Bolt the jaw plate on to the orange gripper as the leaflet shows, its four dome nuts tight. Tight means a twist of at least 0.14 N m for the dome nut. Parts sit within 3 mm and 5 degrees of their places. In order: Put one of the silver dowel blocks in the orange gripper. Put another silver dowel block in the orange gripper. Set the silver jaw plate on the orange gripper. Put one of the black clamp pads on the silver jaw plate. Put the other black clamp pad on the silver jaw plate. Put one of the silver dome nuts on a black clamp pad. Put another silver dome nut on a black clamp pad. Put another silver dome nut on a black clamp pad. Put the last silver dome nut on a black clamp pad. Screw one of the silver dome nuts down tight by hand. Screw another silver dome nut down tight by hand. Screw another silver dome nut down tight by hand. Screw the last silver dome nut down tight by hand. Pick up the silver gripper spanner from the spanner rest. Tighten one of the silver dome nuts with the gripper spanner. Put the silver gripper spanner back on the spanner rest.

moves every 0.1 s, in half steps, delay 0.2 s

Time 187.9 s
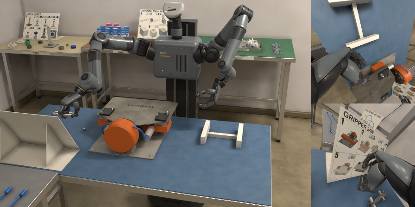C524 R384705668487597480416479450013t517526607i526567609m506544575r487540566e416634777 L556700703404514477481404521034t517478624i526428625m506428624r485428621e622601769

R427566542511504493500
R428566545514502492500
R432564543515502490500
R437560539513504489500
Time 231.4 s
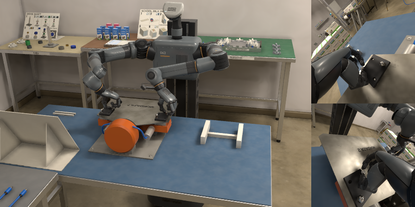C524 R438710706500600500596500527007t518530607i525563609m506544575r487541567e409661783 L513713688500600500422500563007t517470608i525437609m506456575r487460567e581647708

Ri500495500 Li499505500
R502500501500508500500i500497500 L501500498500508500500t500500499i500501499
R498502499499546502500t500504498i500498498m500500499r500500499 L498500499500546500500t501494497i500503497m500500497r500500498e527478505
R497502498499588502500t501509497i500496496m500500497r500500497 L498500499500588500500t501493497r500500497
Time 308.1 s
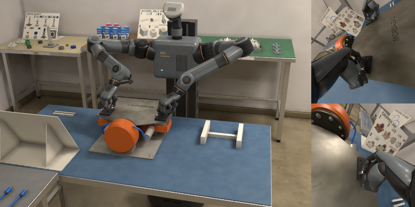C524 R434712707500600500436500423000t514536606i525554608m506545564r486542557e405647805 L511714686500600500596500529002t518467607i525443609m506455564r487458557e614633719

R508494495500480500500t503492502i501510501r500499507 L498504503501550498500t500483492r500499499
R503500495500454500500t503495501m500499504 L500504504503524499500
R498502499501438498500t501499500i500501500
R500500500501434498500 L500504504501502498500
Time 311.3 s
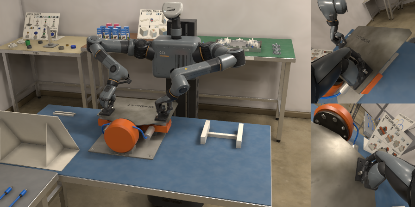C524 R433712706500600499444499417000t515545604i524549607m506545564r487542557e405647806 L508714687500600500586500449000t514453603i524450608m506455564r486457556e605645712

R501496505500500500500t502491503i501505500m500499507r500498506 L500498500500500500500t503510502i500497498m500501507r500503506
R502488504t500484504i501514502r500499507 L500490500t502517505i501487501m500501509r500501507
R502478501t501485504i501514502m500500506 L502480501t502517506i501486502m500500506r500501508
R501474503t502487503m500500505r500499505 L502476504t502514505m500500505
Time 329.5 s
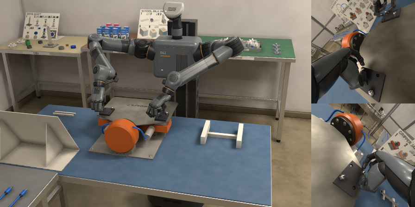C524 R423710698500600500490500401008t517529607i525564609m506544575r487540567e405644809 L499713678501600501579499561009t517471608i526436609m506457574r487460567e600631714

R504498498501422498500 L499500502500412500500
R505498499501416498500 L502500501500408500500e427498489
R505500499502410497500 L502500501500402500500
R507500500502410497500 L501500503501400498500e410504494
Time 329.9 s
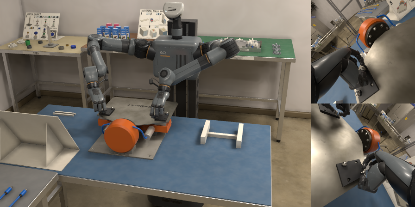C524 R423710698499600500544500410008t517529607i525564609m506544575r487540567e405645806 L499713679500600500528500596009t517471608i526436609m506457574r487460567e592632712

R506500501502410497500 L501502505503400499500
R503498502501410498500e522526422 L500500507501400498500e415514502
R505498503503408499500 L500500507501406498500
R505498503503410499500 L499500506501442498500
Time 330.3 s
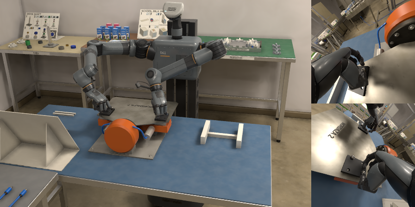C524 R424710698500600499590500455008t517529607i525564609m506544575r487540567e406651793 L500713679499600500457500590009t517471608i526436609m506457574r487460567e575634711

R504500505503416499500
R502500504503446502500
hold
R499498502501496503500
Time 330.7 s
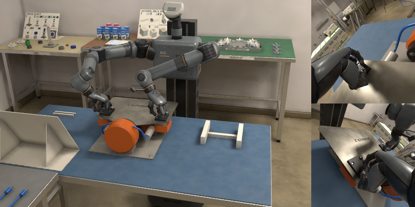C524 R425710698501600499598499519008t517529607i525564609m506544575r487540567e412656776 L499713680500600499422500563009t517471608i526436609m506457574r487460567e565637711

R498500503
hold
hold
hold
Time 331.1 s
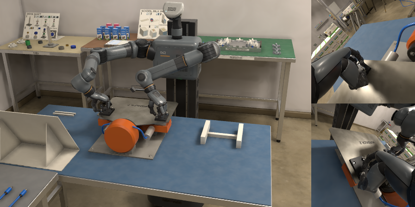C524 R425710698500600499596500528008t517529607i525564609m506544575r487540567e414656774 L500713680500600500422500563009t517471608i526436609m506457574r487460567e565637711

R500504500t500504500i500496500 L500502500t500496500i499505500
R500506500 L500506500500498500500
R500506500t500501500i500496500 Li499505500
Rt500498500i500496500e501494498 Lt500503500i499505500
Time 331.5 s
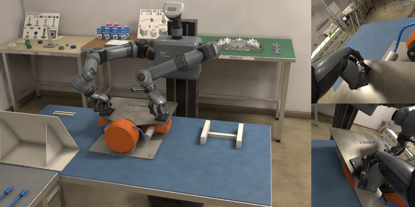C524 R425710698500600499596500528007t517530607i525563609m506544575r487540567e414656774 L500713680500600500423500563007t517470608i525437609m506457574r487460567e565637711

R502500501i500496500 Lt501500499i500501499
R500498500500506500500i500496500 L500500500500508500500t501496497i500504497m500500498r500500498
R498500499500536500500t500499500i500495500 L498500499500542500500t501491496i499507495m500500497r500500497
R498502499499570502500t500501500i500499500 L499500497500578500500m500500497r500500497e558476498
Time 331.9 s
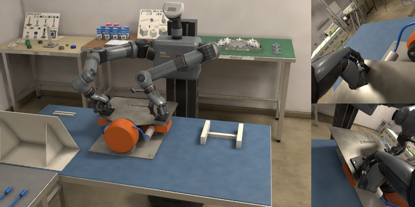C524 R425711698500600500596500528005t517529608i525557609m506544575r487540567e414656774 L500714680500600500422500562004t517470608i525442609m506457574r487460567e565637711

R497500501499588502500t501505499i500497498m500500499r500500499 L501498498500596500500t501491497i499508496m500500497r500500497
R496500500499590502500t501509497i500494496m500500497r500500497 L501498498500598500500m500500497r500500497
R496502500499590502500t502511496i500492495e476468579 L499498497500598500500i499509496m500500497r500500497e584488504
R496502500497590501500m500500497r500500497 L499498497500600500500m500500497r500500497
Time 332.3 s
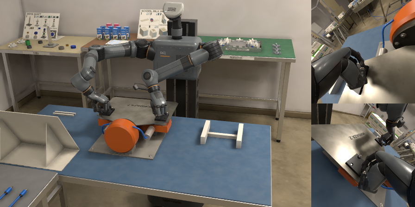C524 R424711698499600500599501485004t517529608i525555609m506544575r487540567e409654784 L499714679500600500460500592002t517467606i525443608m506457571r487460563e575634711

R496500500497592501500t502510496i499491495m500500497r500500497 L499498497499602502500t503491497m500500497r500500497e582496512
R495502501499590502500m500500497r500500497 L499500497499598502500
R495502501497584501500m500500497r500500497 L498500499500592500500m500500497r500499498
R495500501497578501500i499491496m500500497r500500497 L498500499500586500500e532490513
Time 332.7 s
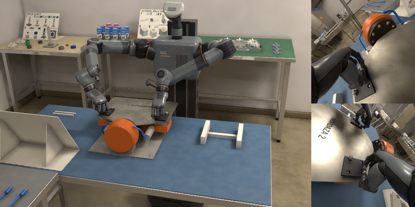C524 R424711698499600501569501428001t517532607i525555608m506544571r487540563e405647800 L499714679501600500531500595001t516467607i525443608m506456567r487460559e592633712

R495500501497570501500 L498500499500578500500e508470514
R496500502497560501500m500500497r500501498 L498500499500566500500i499509495m500499499r500499499
R496500502499552502500 L498500499500556500500
R496500502499550502500 L497500498500554500500e494508494
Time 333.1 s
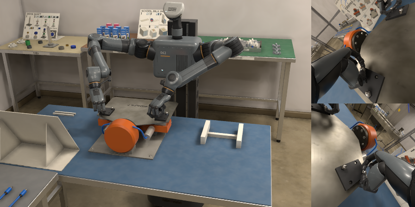C524 R423711698500600500519500402001t516532607i525555608m506544567r487540559e405644808 L499714679500600500582500557000t516467607i525443609m506456564r487459557e599630714

R496500502499552502500m500501498r500501499 L497500498500558500500e510552483
R496500502499556502500 L498500499501560498500e516586477
R496500502499558502500 L498500499501562498500e509598477
R496500502499566502500 L498500499501574498500
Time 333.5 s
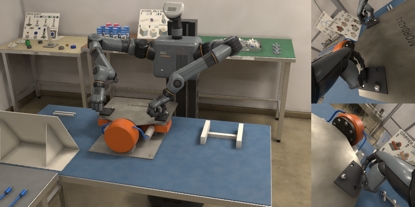C524 R423711698500600500481500402001t516532607i525555609m506544564r487541558e405645809 L498714679500600500598500519001t516467607i525444609m506455563r487458557e599632714

R497500505500580500500e504514451 L497502501501590498500
R498500503500588500500 L499502502500598500500
R500500504501590503500 L498502503500598500500
R500498504501590503500e517514426 L498500503501568498500
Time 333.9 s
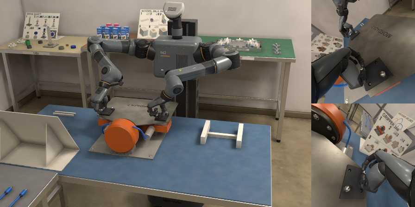C524 R423711699500600499436500423001t516532607i525555609m506545563r487542557e405647802 L498714679500600500593500464001t517467607i525443609m506455563r487458557e595649709

R500498504501588503500 L499500502
R500496504501560503500 L499500502499506497500
R501498503502524501500
hold
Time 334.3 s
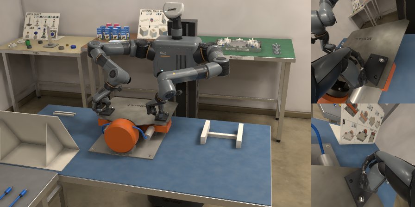C524 R423711700500600499402500479001t516532607i525554609m506545563r487542557e408651787 L497714679499600500566501425001t517467607i525444609m506455563r487458557e583655707

R498498503500500500500
hold
R499498502
L500500500500500500500
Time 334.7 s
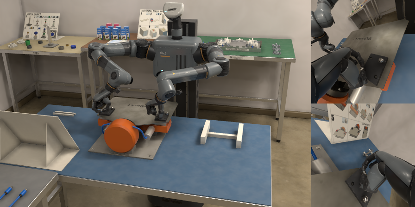C524 R423711700500600500401500490001t516532607i525554609m506545563r487542557e409652784 L497714679500600500566500425001t517467607i525444609m506455563r487458557e583655707

hold
Rt503508497i499492495r500501499 Lt502492497i499507496r500499500
R499496502t501503499i500497498 L500498500t501497499i500503499
R499492502t500499500i500501500r500499500 L500494500t500501500i500499500r500501500
R499492502r500499501 L499494502r500501500
R499494502500496500500t500499500i500502500 L499496502500498500500t500502500i500498500
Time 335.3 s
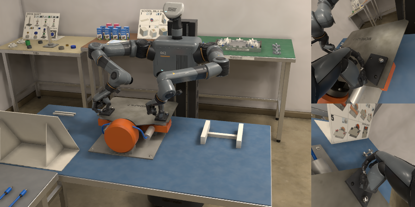C524 R423711700499600500401499490002t516531608i525554609m506545563r486543556e409652784 L497714679500600500566500425002t517467607i525443609m506455563r486457556e583655707

R500498500501470498500t500498499i500502499 L500496500500466500500t500502500i500498500e535482505
R499500497499436497500t500496500i500505500m500500501 L501498498500428500500t500504500i500496500
R498500499499416497500t501495501i501507500m500499505r500499504e481482570 L504498498500406500500
R500498500499410497500t501497500m500500506r500498506 L503498499499400502500t501500500i500497500m500501505r500501504
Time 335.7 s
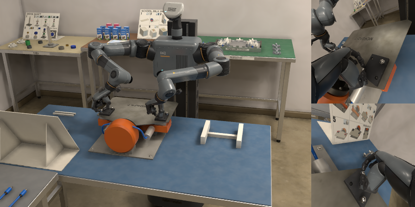C524 R422710700500600500402500481005t516529608i525557609m506545563r487542557e408651787 L497713679500600500573500431005t516470608i525441609m506455563r487458557e585654707

R500502500499418497500t501501500m500500506r500498506 L503498499499410502500i500498500m500502507r500502506
R501504498499430497500t500504499m500500506r500500505 L502500501501424503500m500501507r500502506e528440519
R500502496499436497500t500504500m500499505 L501498498501432503500m500499506r500500506
R502500497501440498500r500501502 L501500498499434502500m500499504e504446516
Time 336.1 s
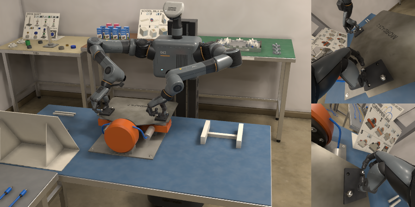C524 R422710699500600500430500429012t517525608i525564609m506545569r487540563e405647801 L498713679501600500600499492008t517472608i525437609m506457568r487460560e600644711

R501500498499442497500m500500502 L503500502499436502500m500499503
R501498498499442497500m500500501r500500501 L502498504499436502500r500500501e504488505
R501500498499436497500 L502500501499430502500m500500501r500500501
R502500497501428498500 L500500500501420503500
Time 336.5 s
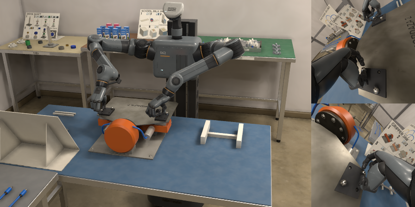C524 R422710699500600500468500405008t517529608i525564609m506544574r487541566e405645808 L498713678501600500591499541008t517471608i525437609m506456574r487460566e601633714

R499500497501424498500 L501500498501414503500e470510489
R501500498501424498500 L502500501500414500500
R503500499501420498500 L502500501500412500500
R505500499501414498500e503512453 L501500503500406500500e428500487
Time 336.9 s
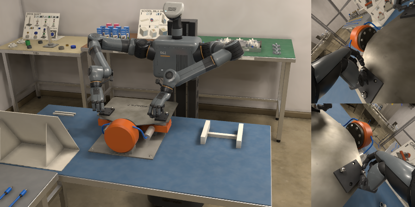C524 R423710698500600500519501402008t517529608i525564609m506544575r487540567e405644808 L499713679500600501555500583008t517471608i525437609m506456575r487460567e599635712

R507500500500412496500 L503500502500402500500
R507498500502410497500 L501500503501400498500e413504494
R506500501501408498500 L500500504501400498500
R504498500501410498500 L499500506501402498500
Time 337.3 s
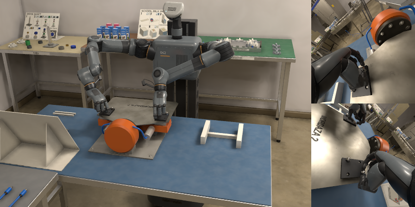C524 R423710698499600499571500430008t517529608i525564609m506544575r487540567e405646800 L499713679499600500490500600008t517471608i525437609m506456575r487460567e585636710

R502500504503410499500 L500502507503410499500e427518505
R505498503504408500500e537518415 L501500505503444499500
R502498504504418500500 L501498503501480498500
R502498504502450501500
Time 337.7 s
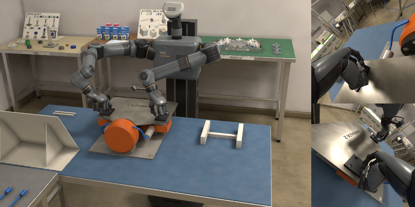C524 R424710698500600498599499489008t517529608i525564609m506544575r487540567e409653784 L499713680499600499428500569008t517471608i525437609m506456575r487460567e568639710

R501500503502482501500
hold
hold
hold
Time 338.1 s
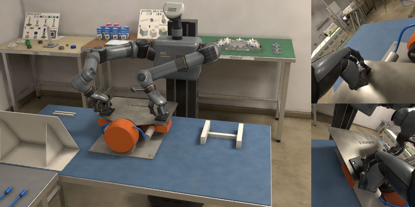C524 R425710698501600499596500527008t517529608i525564609m506544575r487540567e414655774 L500713680500600500422500563008t517471608i525437609m506456575r487460567e566639711

hold
R502502501t500502500i499497500 L502504501t500497500i500503500
R502506501t500504500i499495500 L500508500t500495500i500505500
R500506500 Li500505500
